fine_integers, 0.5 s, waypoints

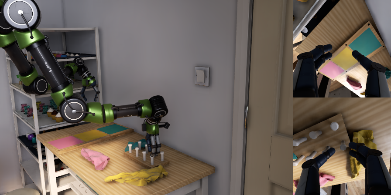R 558 -318 861, 0 0 -100, -27 -96 0, 34, tips 0 -26 145, 12 25 147, -12 25 147. L 602 381 984, 0 0 -100, 70 -71 0, 50, tips 0 34 145, 12 -33 146, -12 -33 146. Base. Camera -204 -1303 1383, 59 78 -21, 80 -60 -3
55791,-31775,86138,-31097,4214,79,3376,0,-2616,14538,1151,2458,14684,-1152,2481,14667,60228,38107,98361,29045,11970,13,4965,0,3395,14542,1152,-3275,14636,-1151,-3285,14632,0,0,0

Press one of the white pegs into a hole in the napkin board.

55783,-31828,84843,-31101,4225,64,3397,0,-2648,14545,1151,2454,14711,-1152,2510,14675,60235,38132,98350,29043,11969,11,5011,0,3411,14499,1151,-3312,14642,-1152,-3321,14638,-32,6,5
